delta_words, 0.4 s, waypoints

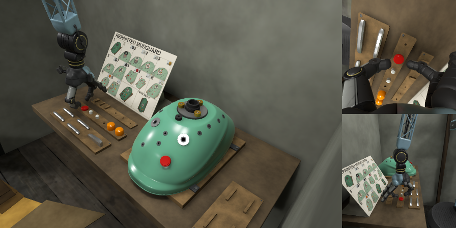R -349 584 891, 0 100 0, 37 0 93, 36, tips 0 -31 158, 30 124 157, 0 29 160, -30 124 157. Base. Camera 626, 4 57 82, 100 -7 0

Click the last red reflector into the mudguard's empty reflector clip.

R right 7 down 25 near 1 tipaway 3 tipright 1 open 1t500500501i500500500m500500500r500500500 B500500500
